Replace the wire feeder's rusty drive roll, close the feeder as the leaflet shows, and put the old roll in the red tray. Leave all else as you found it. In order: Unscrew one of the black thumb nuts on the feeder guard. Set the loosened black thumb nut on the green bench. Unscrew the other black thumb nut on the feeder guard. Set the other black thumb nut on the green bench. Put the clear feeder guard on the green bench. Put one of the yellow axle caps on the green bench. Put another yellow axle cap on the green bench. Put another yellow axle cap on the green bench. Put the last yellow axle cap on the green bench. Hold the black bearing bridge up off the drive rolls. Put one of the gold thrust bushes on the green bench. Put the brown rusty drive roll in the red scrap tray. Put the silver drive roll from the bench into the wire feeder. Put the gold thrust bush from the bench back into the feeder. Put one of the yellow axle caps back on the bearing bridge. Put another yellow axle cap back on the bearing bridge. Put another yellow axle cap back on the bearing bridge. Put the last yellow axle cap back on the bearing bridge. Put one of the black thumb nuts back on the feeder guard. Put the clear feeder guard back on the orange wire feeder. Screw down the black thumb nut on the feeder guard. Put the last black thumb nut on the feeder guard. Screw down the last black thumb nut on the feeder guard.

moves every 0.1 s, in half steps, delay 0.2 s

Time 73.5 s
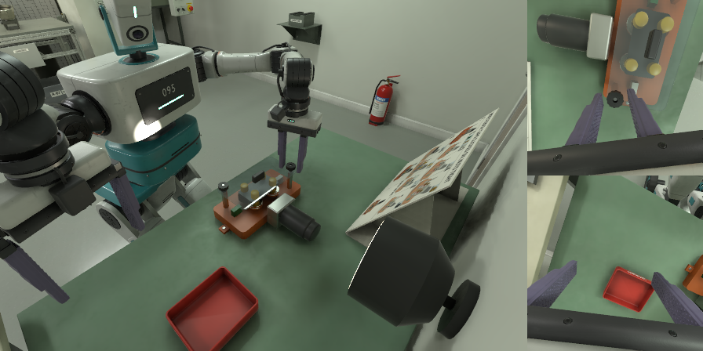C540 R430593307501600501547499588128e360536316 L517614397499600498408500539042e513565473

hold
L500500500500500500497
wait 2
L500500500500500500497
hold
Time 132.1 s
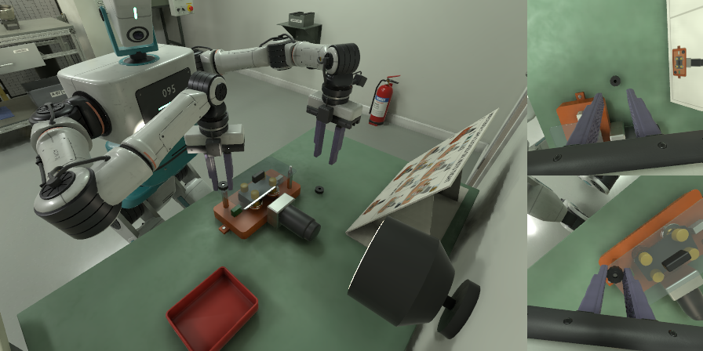C540 R466620381503600500598497521027e429570318 L539608404501600501573500432040e512558469

R500500500500392500500
R500500500500392500500
R500500500500392498500
R500500500500392498500
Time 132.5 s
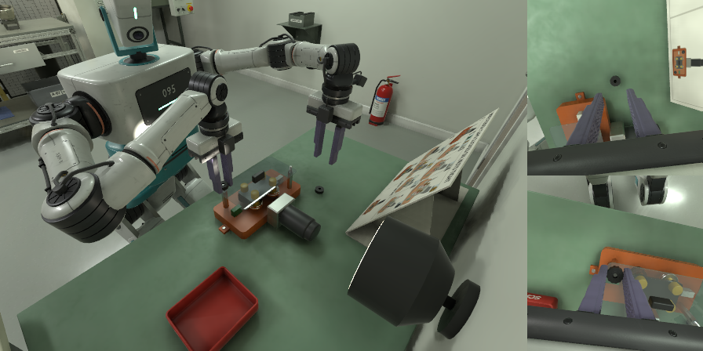C540 R466620378501600502549497587027e430572318 L539608404501600501573500432040e512558469

R500500500500390500500
R500500500500390500500
R500500500498402500500
R500500500500442500500
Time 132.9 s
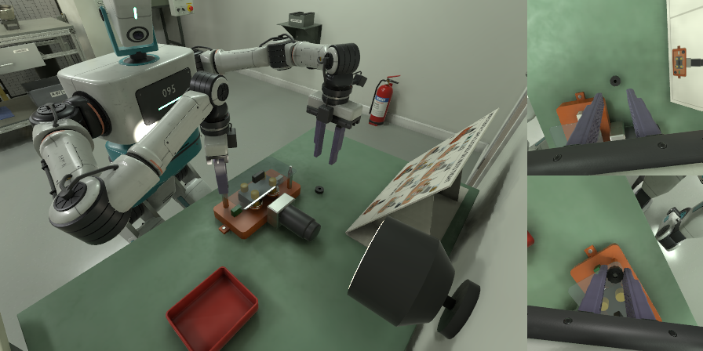C540 R468620375500600503468497595027e431575319 L539608404501600501573500432040e512558469

hold
hold
hold
R500498500e498488498
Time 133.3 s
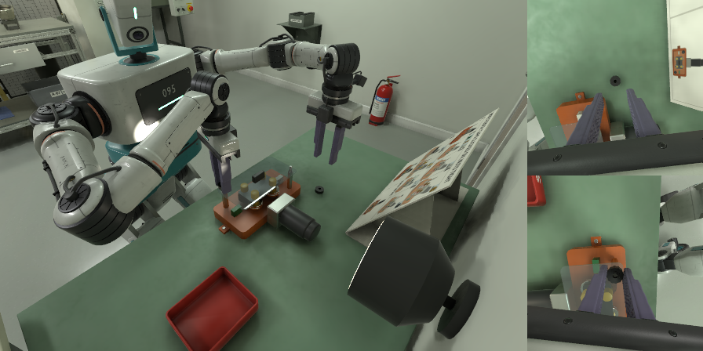C540 R469620375499600502445497584027e432575319 L539608404501600501573500432040e512558469

R500496500e497482496
Re498494498
hold
hold
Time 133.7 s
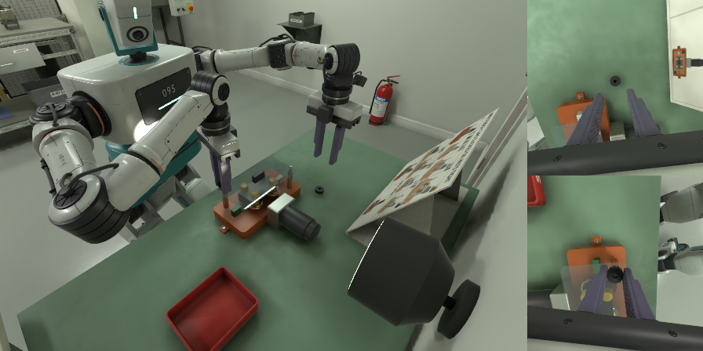C540 R469620375499600503445497584027e431574319 L539608404501600501573500432040e512558469

hold
R500500500500500500515
hold
hold
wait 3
